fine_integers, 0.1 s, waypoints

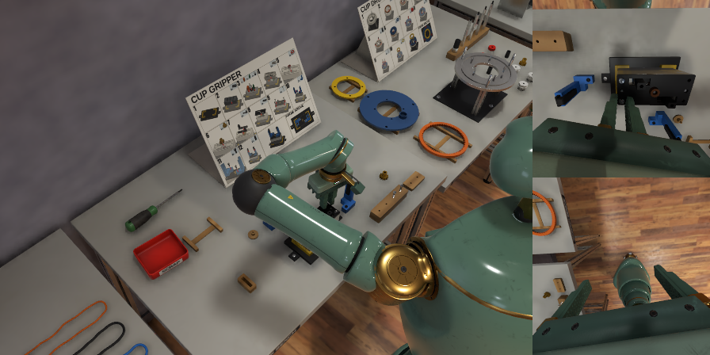R 330 -360 233, -1 0 -100, -77 -64 0, 110. L 438 226 98, 0 0 -100, -29 96 0, 15. Base. Camera -325 598 1184, 62 -17 -76, -26 -97 0
32997,-35975,23267,28471,-13258,-92,11000,43828,22552,9833,-4546,31066,-3,1488,0,0,0

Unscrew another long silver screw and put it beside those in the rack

32992,-35969,23269,28471,-13259,-93,11000,43828,22557,9840,-6368,30749,1,0,-12,-14,6
